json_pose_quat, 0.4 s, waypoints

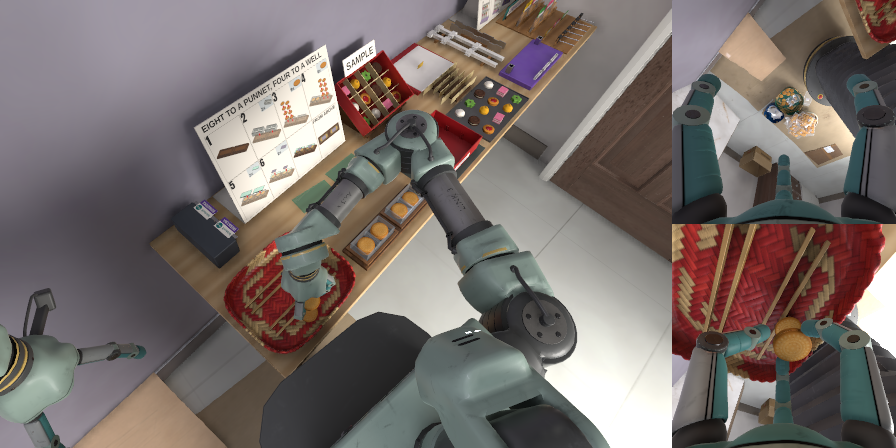R 365 -71 71, 0 -1 -100, -98 -18 0, 44, tips 0 -26 145, 29 14 146, -28 14 146. L 378 304 294, 0 0 -100, 0 -100 0, 142, tips 0 82 147, 71 -41 147, -71 -41 147. Base. Camera 109 100 873, 38 -37 -85, -63 -77 5
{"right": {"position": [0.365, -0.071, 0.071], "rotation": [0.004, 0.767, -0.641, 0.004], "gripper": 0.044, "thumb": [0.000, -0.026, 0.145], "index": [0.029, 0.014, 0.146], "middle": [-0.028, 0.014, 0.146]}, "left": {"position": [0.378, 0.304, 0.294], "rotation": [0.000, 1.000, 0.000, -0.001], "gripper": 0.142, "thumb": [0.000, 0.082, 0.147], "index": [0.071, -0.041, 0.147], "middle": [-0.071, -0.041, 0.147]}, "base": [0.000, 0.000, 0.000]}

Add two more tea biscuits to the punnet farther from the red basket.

{"right": {"position": [0.395, -0.227, 0.070], "gripper": 0.029, "index": [0.021, 0.013, 0.144], "middle": [-0.021, 0.013, 0.144]}, "left": {"position": [0.378, 0.303, 0.294], "rotation": [0.000, 1.000, 0.000, 0.000]}}
